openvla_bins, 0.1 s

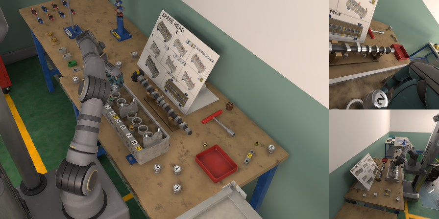R -198 -99 1412, -1 71 71, 88 34 -32, 14, tips 12 21 104, 13 57 105, 6 38 53. Base. Camera 1101, 2 -70 -72

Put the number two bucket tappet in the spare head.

128 129 129 128 128 128 2 128 128 128 128 128 128 128 128 128 128 128 128
